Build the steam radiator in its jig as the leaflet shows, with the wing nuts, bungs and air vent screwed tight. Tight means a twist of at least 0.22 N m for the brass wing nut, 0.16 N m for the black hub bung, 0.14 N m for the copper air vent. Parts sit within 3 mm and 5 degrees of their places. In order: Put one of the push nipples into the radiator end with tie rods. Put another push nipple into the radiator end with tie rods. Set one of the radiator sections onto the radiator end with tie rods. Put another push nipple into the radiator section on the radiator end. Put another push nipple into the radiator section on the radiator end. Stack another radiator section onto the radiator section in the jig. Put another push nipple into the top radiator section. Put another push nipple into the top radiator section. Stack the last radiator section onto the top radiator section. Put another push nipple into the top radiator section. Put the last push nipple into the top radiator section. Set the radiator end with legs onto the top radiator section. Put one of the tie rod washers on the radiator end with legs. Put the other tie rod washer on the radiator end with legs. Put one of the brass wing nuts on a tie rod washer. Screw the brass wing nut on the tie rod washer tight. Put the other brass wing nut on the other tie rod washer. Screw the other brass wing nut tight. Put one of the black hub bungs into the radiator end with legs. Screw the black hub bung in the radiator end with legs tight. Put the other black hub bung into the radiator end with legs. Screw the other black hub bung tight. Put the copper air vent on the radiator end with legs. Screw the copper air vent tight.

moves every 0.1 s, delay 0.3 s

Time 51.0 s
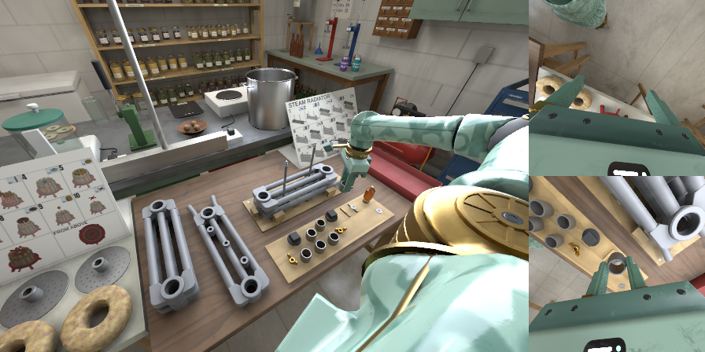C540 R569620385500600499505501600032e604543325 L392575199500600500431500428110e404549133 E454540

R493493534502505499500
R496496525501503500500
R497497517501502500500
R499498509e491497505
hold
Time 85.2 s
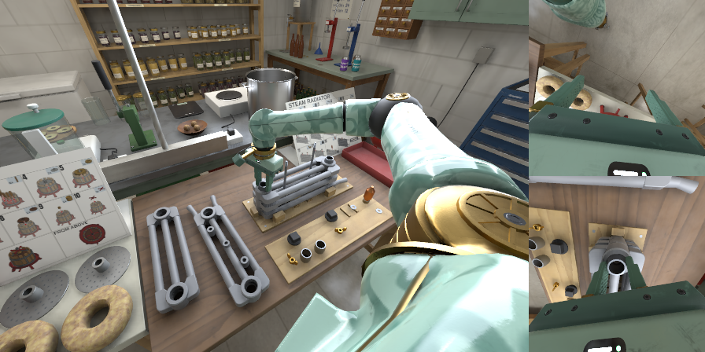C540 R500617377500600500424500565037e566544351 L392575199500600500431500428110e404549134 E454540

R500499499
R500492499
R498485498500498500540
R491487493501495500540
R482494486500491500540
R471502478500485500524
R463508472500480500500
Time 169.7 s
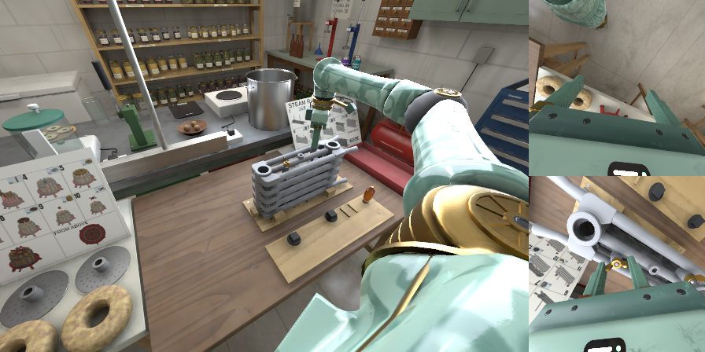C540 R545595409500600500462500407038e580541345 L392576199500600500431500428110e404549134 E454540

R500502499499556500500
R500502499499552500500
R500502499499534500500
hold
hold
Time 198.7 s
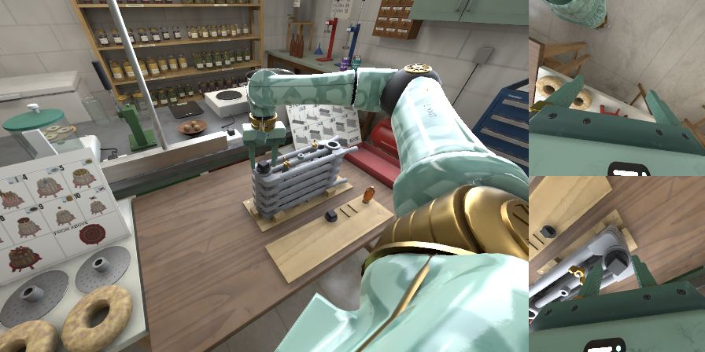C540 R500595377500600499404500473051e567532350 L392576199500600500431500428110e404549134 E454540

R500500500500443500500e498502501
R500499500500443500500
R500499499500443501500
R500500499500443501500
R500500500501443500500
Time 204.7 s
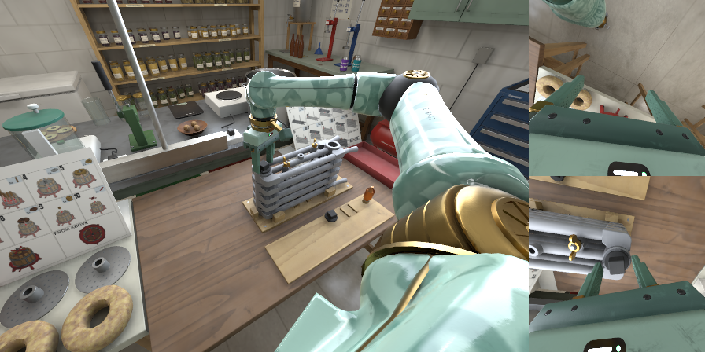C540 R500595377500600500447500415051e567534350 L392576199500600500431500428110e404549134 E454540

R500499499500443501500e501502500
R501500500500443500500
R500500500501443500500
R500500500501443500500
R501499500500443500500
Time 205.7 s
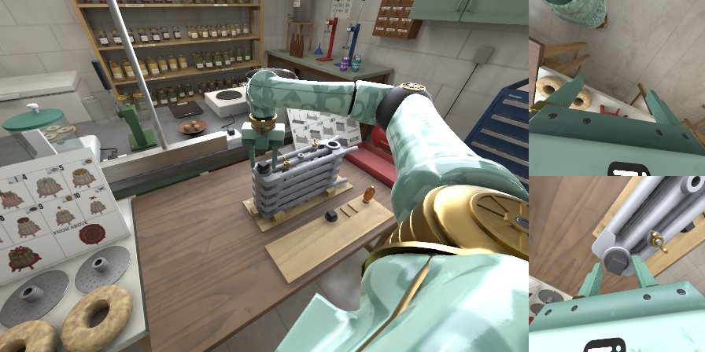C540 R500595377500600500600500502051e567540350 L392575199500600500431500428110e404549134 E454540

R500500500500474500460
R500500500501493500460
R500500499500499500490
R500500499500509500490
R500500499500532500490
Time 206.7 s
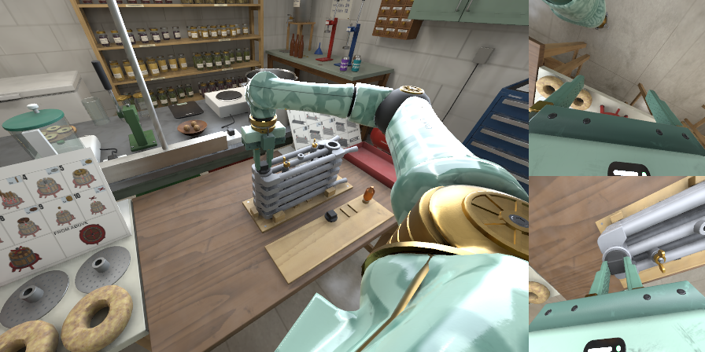C540 R500596377500600500597500524025e567541350 L392576199500600500431500428110e404549134 E454540

R501500500500560500500
R501500500499559500500
R501500500499559500500
R501500500499559500500
R501500500499559500500e499492500
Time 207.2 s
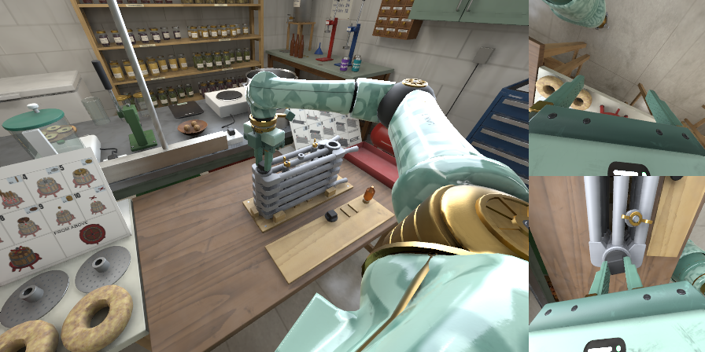C540 R500595377500600501565501424025e568538350 L392575199500600500431500428110e404549134 E454540

R501500499499560500500
R501500499499560500500
R501500499499559500500
R501500499499559500500
R501500499499559500500
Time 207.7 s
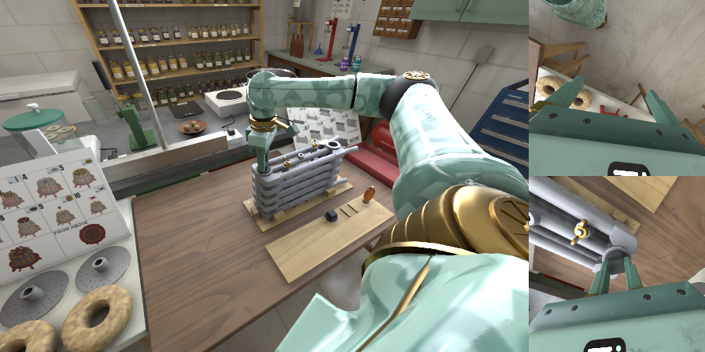C540 R500596377500600501460501408025e567535350 L392575199500600500431500428110e404549134 E454540

R501500499499560500500e499492500
R501500499499560500500
R501500499499559500500
R501500499499555501500
R500500499499544501500
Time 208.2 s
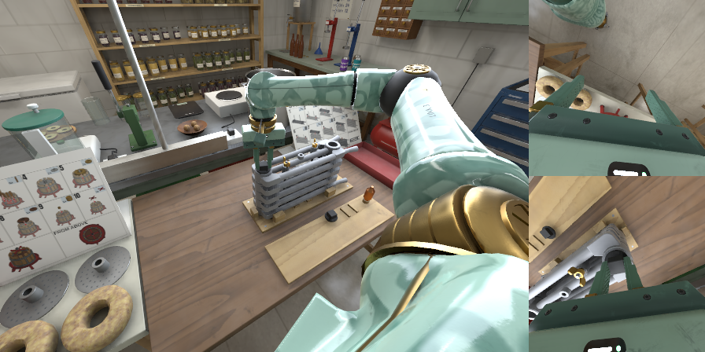C540 R500596377501600501400501496025e566532350 L392576199500600500431500428110e404549134 E454540

R500500499499531500500
R500500499499517500500
hold
R500499500500500500500
hold
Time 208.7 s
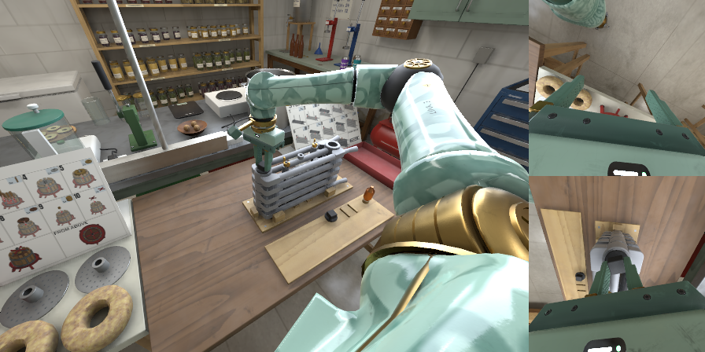C540 R500596377500600500426500567026e566530350 L392576199500600500431500428110e404549134 E454540

hold
hold
hold
R500500500500501500526
hold
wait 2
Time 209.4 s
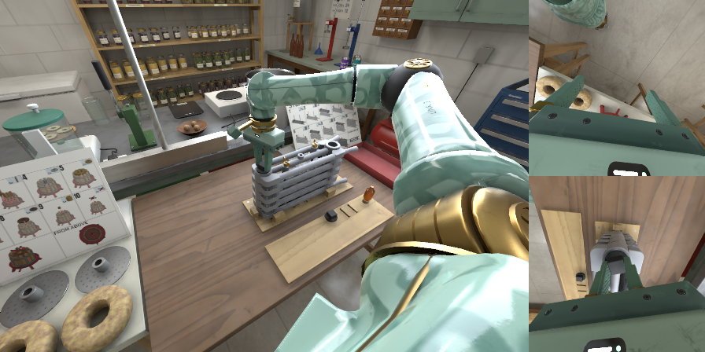C540 R500596377500600500425500567025e566530350 L392576199500600500431500428110e404549134 E454540

R501499499
R501493499
R500484500
R501475499500498500500
R504468497500495500493
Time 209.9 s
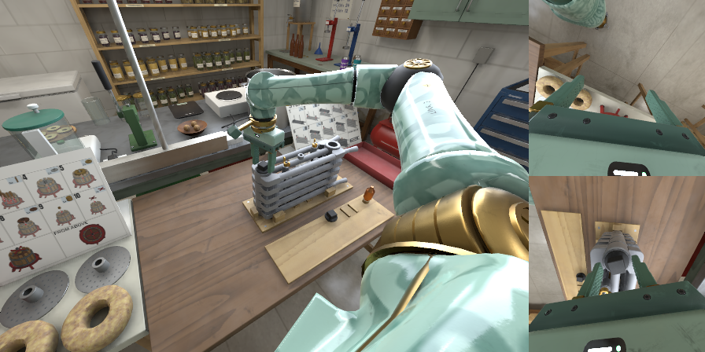C540 R500596377500600500426500567051e566530350 L392576199500600500431500428110e404549134 E454540

R509474494500488500500
R515488491500480500500
R522505487500471500500
R528518483500463500500
R531526482500459500500
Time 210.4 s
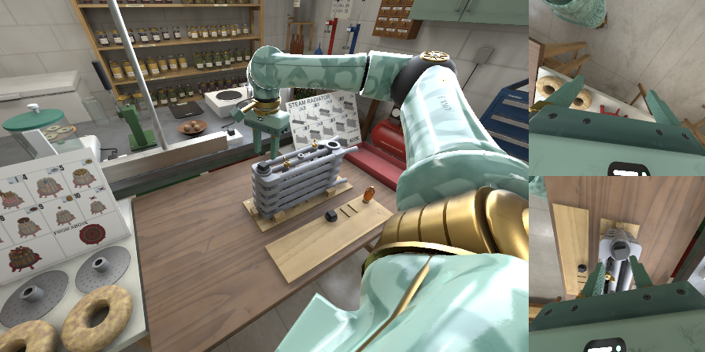C540 R502583375500600500418500557044e569527348 L392576199500600500431500428110e404549134 E454540

R532527482500458500500
R533528484500456499500
R532527487500457499500
R533528490499456500500
R534528493499457500500
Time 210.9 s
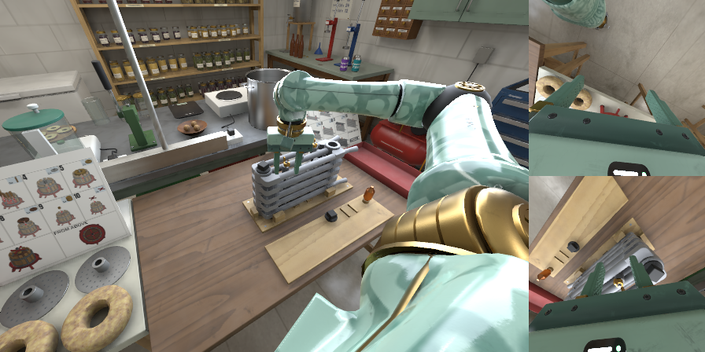C540 R518594366499600501401499489044e585537342 L392575199500600500431500428110e404549134 E454540

R535528497500457500500e523517476
R535527501501456500500e520518477
R534527504500456500500e518516478
R535528506500456500500e516509480
R535527508501458500500e513507482
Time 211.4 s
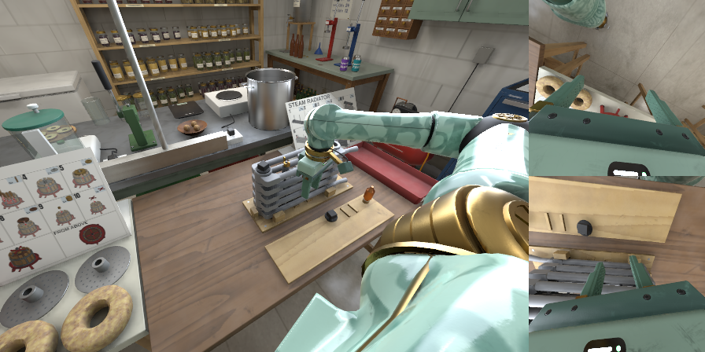C540 R536609363500600500440500420044e599546330 L392575199500600500431500428110e404549134 E454540

R534525508501460500500e510506485
R528525507500466500500e507499491
R520527505501475500500e501493500
R512526503501485500500e498490505
R505520501501494500500e496492507
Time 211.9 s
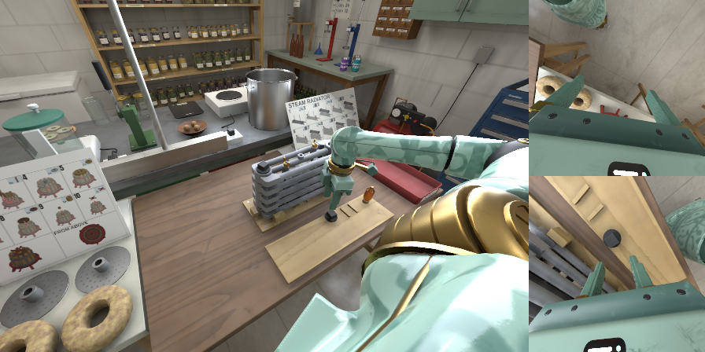C540 R555624366500600499513499401044e607552320 L392576199500600500431500428110e404549134 E454540

R502512500500498500500e496495506
hold
R500500500
hold
hold
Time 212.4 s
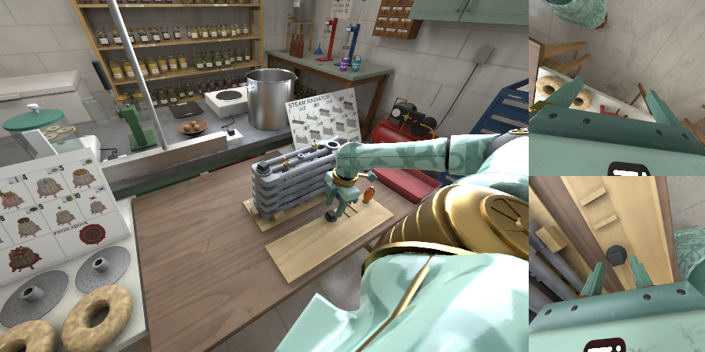C540 R559635368500600499532499405044e606548322 L392576199500600500431500428110e404549134 E454540

R500503500501498500500
R500510500501495500500e497495506
R499514500501495500500e493494510
R500514500
R500509500500499500500
R500504500500500500460
R500500500500500500460
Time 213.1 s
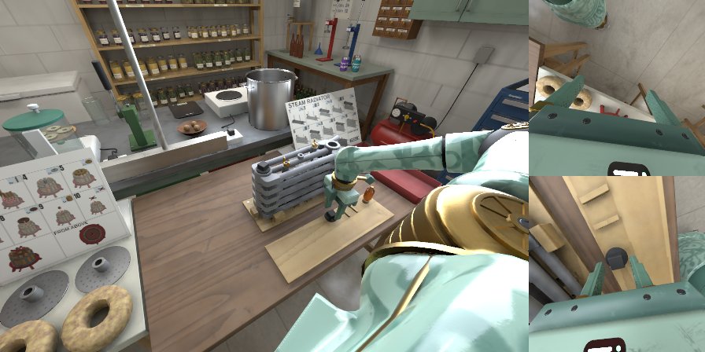C540 R559639368500600500537500407044e604546325 L392575199500600500431500428110e404549134 E454540

R501499500500500500473
hold
R500499499
R499494499
R500485500
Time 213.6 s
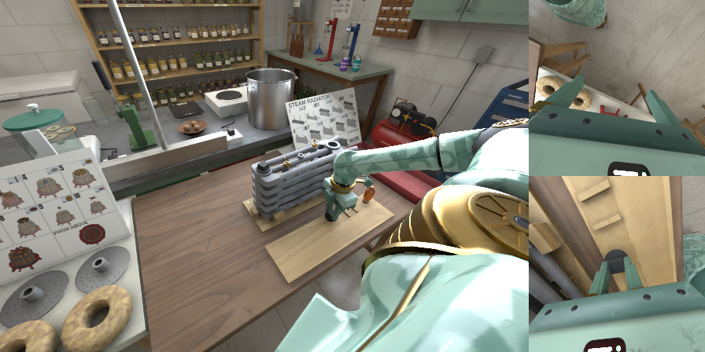C540 R559641368500600500538500408025e603546326 L392575199500600500431500428110e404549134 E454540

R500471500
R500458499
R500449499
R500444500e509498486
R500442502499498500500e505499492
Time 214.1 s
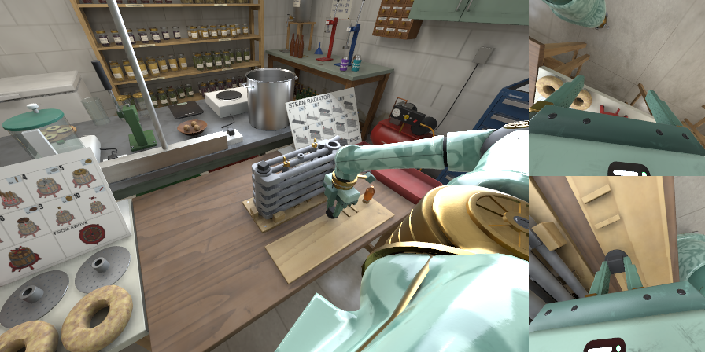C540 R559635368500600501538501407025e606546323 L392575199500600500431500428110e404549133 E454540

R501441505500495500500e501497497
R501448514500489500500e496495506
R502456525500481500500e490496515
R502468538500471500500e483496524
R503481549500463500500e478497530
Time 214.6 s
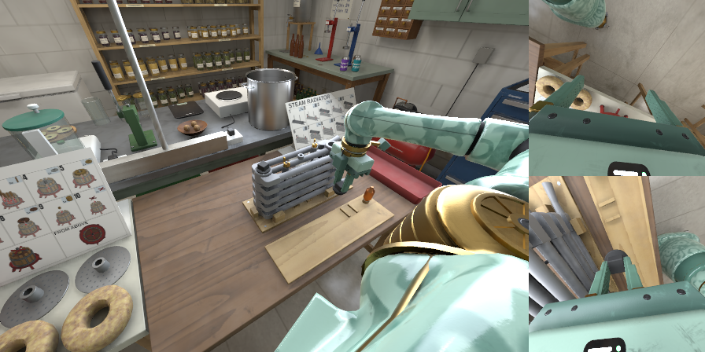C540 R559605369500600501541501409025e610545317 L392576199500600500431500428110e404549134 E454540

R503488553501459500500
R503490552502460500500
R504492546502465500500
R503493538502470500500
R502494529502477500500
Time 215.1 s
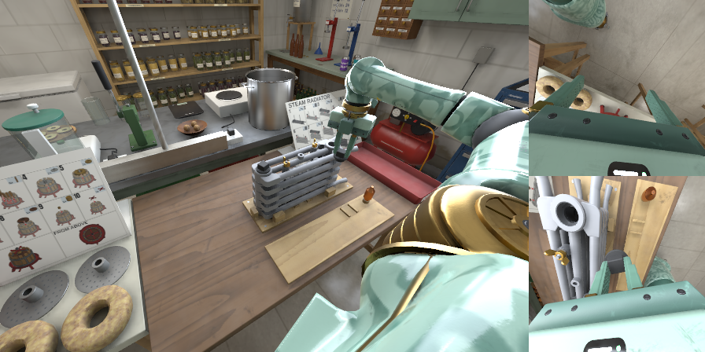C540 R561590389499600499583500444025e600542329 L392575199500600500431500428110e404549133 E454540

R501496521501484499500
R501498512501491499500
R501499505501496500500
hold
hold
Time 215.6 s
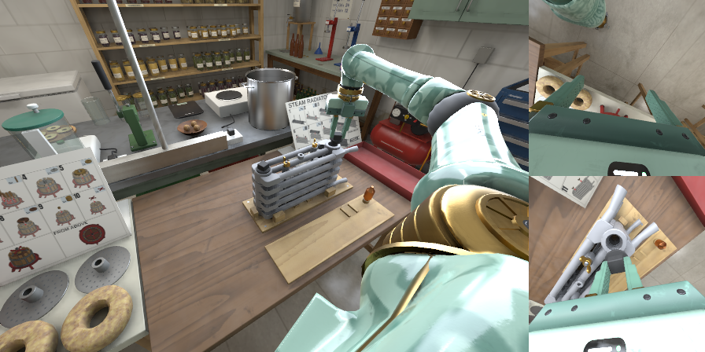C540 R562587408499600499600501491025e587540341 L392575199500600500431500428110e404549133 E454540

R500499501
R500503506
R501508510
R502512509
R501512505
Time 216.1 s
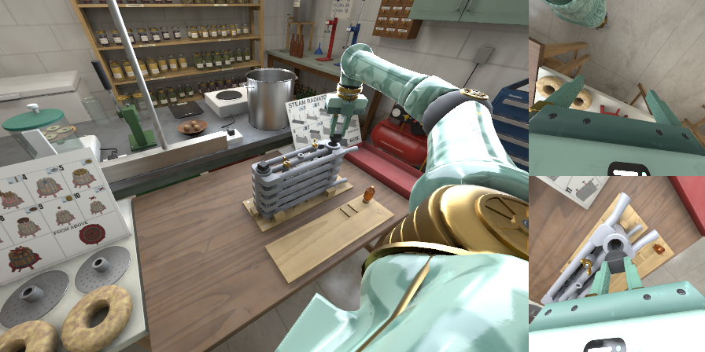C540 R562587410499600500600501495025e586540341 L392575199500600500431500428110e404549134 E454540

R501510501
R500508499501504499500
R500504500500523500500
R500501500500543500500
R500501500499554500500
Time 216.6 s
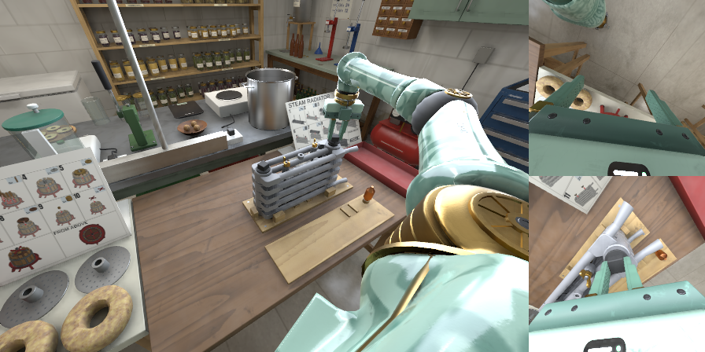C540 R563593413500600500600500495025e583540343 L392575199500600500431500428110e404549134 E454540

R500501500499556500500e500496500
R500501500499555500500
R501501500499555500500
R501501500499555500500
R501501500499555500500
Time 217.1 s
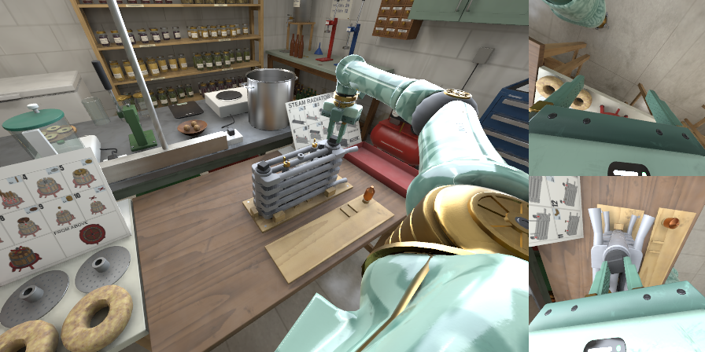C540 R563594413500600501570500429025e583540343 L392576199500600500431500428110e404549134 E454540

R501501500499555501500
R501501499499555501500
R501501499499556501500
R501501499499555501500
R501501499499555501500
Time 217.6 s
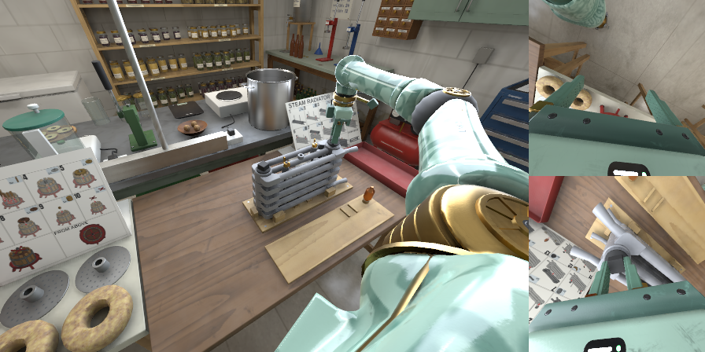C540 R563594414501600501475501403025e582540344 L392576199500600500431500428110e404549134 E454540

R501501499499555501500e500496501
R501501499499555501500
R501500499499555501500
R500500499499555501500
R500499498499555501500
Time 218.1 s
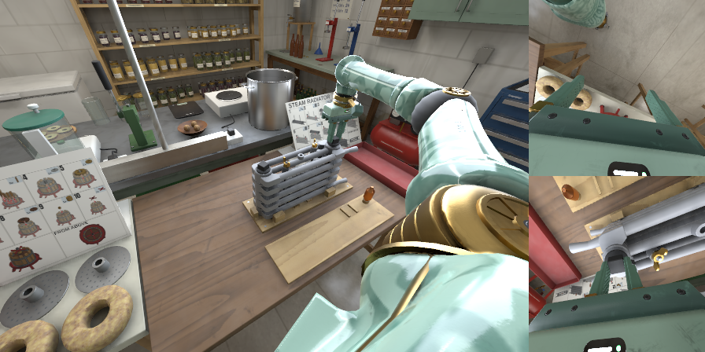C540 R563594414501600501404501472025e582539344 L392576199500600500431500428110e404549134 E454540

R500498498499555501500
R500498498499555501500
R500497499499555501500
R500497499499551501500
R500497499500532501500
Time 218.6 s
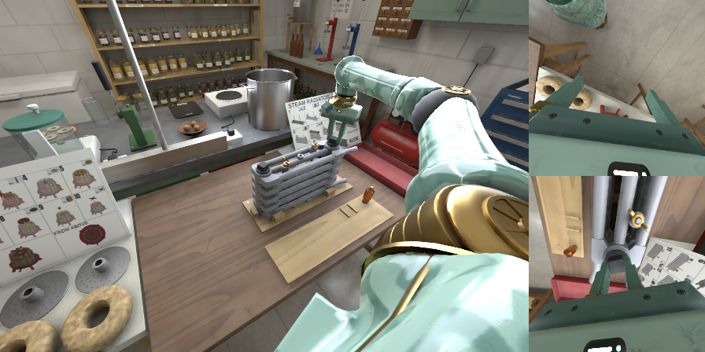C540 R563595413501600500427500568025e582539343 L392576199500600500431500428110e404549133 E454540

hold
hold
R500497499500500501500
R500498499500500500500
hold
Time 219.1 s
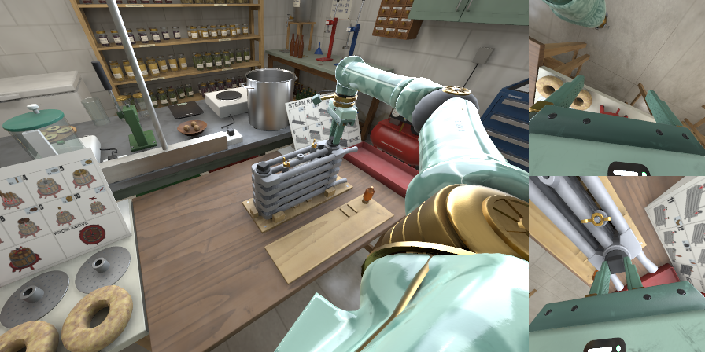C540 R563595413501600500488500599025e582539343 L392576199500600500431500428110e404549133 E454540

hold
hold
R500499499
hold
hold
hold
R500499499500500500526
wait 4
R500499500500485501500
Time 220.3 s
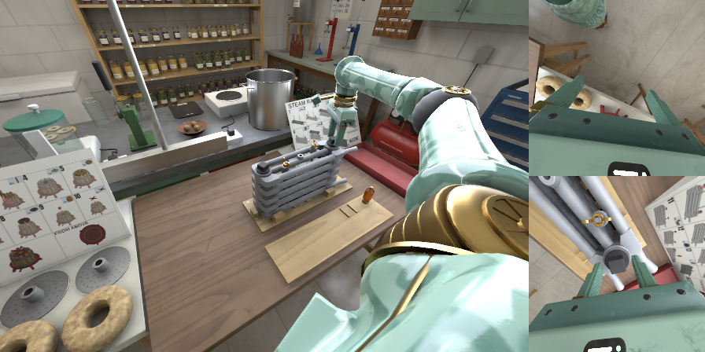C540 R563594413501600500488500599051e582539344 L392576199500600500431500428110e404549134 E454540

R500498500500462501500
R500499500500448500500
R500500499500444500500
R500500499500443500500
R501499500501443500500
R500499500501443500500
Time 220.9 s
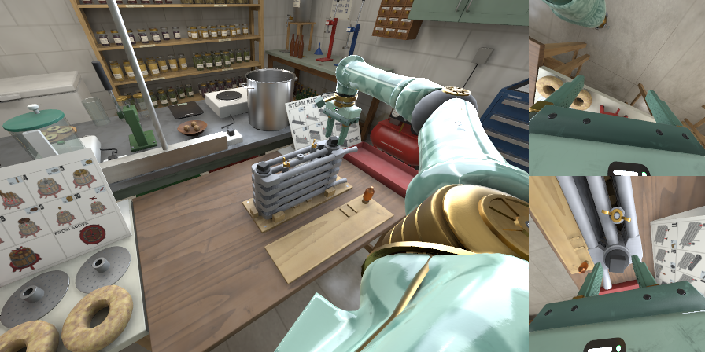C540 R563594413500600500444500583051e582540344 L392576199500600500431500428110e404549134 E454540

R500500500500443500500
R500500500500443500500
R500500500500443500500
R501500499500443500500e501498500
R500500499501442500500
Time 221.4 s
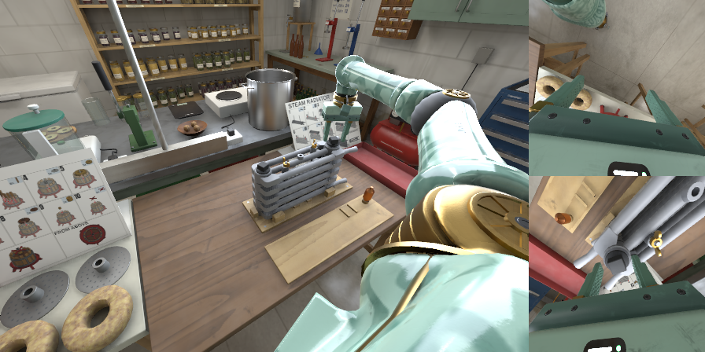C540 R563594413500600500400500491051e582541344 L392576199500600500431500428110e404549134 E454540

R500499500501443500500
R501500500500444500500
R500500500500443500500
R500500500501443500500
R500500500501443500500
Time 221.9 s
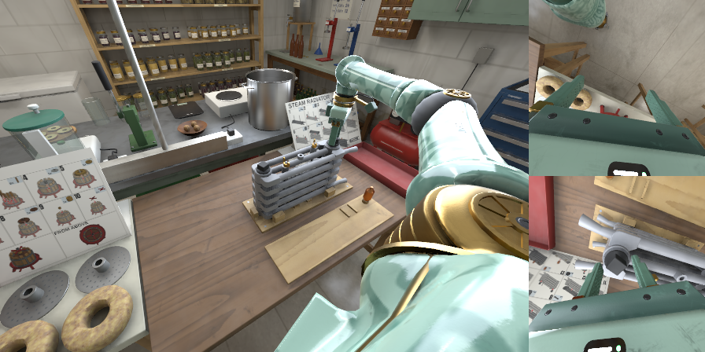C540 R563594413500600500461500408051e582541343 L392576199500600500431500428110e404549134 E454540

R500500500500443500500
R500500500500444500500
R500499500501443501500
R501499499501443500500e503497499
R501500499501443500460
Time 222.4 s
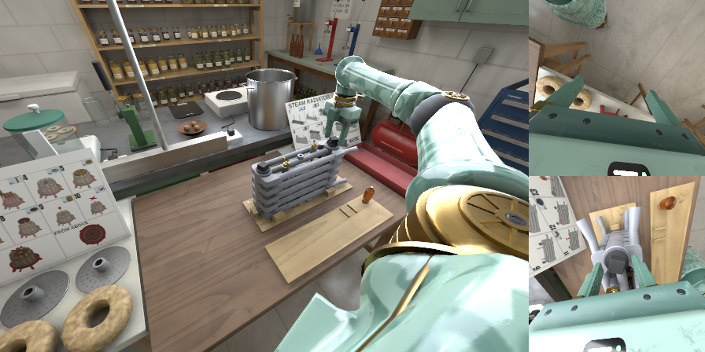C540 R563595413500600500562500421051e582542344 L392576199500600500431500428110e404549134 E454540

R500500500500458500460
R500500500500480500467
hold
hold
R500500500500516500500
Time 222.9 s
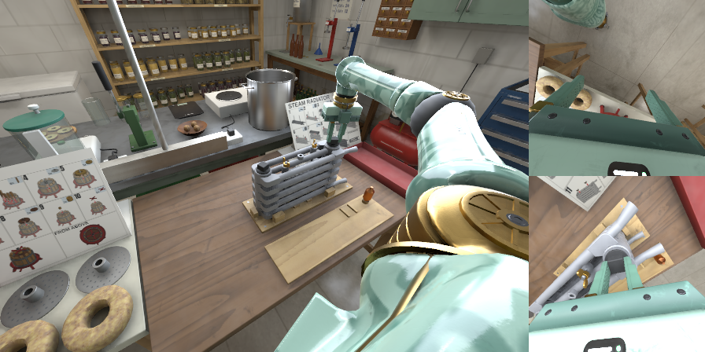C540 R563595413500600500600500508025e582541344 L392576199500600500431500428110e404549134 E454540

R500500500500540500500
R500500500500554500500
R501500500500558500500
R501500500500558500500
R501500500499560500500
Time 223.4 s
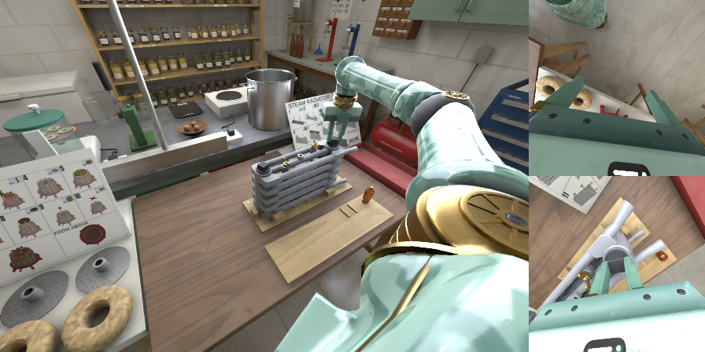C540 R562595413500600500599500485025e582541344 L392576199500600500431500428110e404549134 E454540

R501500500499559500500
R501500500499558500500
R501500500499559500500
R501500500499559500500
R501500499499559500500e500496501
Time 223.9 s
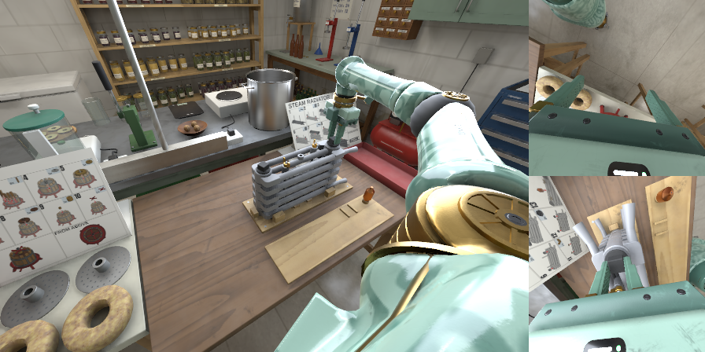C540 R562595413500600500531500405025e582541344 L392576199500600500431500428110e404549134 E454540

R501500499499560500500
R501500499499559500500
R501500499499558501500
R501500499499559501500
R500500499499560501500
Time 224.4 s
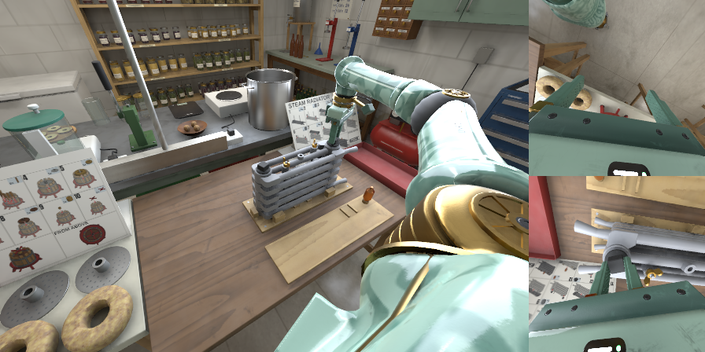C540 R562595414501600501429501430025e582540343 L392576199500600500431500428110e404549134 E454540

R500500499499559501500
R500500499499559501500
R500500499499559501500
R500500499499559501500e500496501
R500500499499559501500
